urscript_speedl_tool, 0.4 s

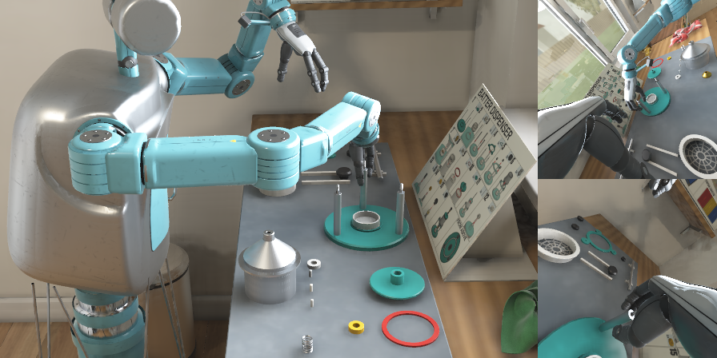R 188 758 1526, 4 100 -1, 28 0 96, 29, tips 15 26 124, 21 70 125, 4 69 125. L 56 593 1700, 0 100 -1, -75 1 66, 96, tips 15 12 123, 21 -106 124, 4 -106 125. Base. Camera 865, -1 45 89, 100 3 0

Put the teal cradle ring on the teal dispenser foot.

speedl(in_tool([0.000, 0.000, -0.010, 0.00, 0.00, 0.00]), a=5) # right
rq_move(171) # right
set_thumb([0.000, 0.000, 0.000]) # right
set_index([0.000, -0.002, 0.000]) # right
set_middle([0.000, 0.000, 0.000]) # right
speedl(in_tool([0.000, 0.000, 0.000, 0.00, 0.00, 0.00]), a=5) # left
rq_move(0) # left
set_thumb([0.000, 0.000, 0.000]) # left
set_index([0.000, 0.000, 0.000]) # left
set_middle([0.000, 0.000, 0.000]) # left
set_base([0.000, 0.000, 0.000])
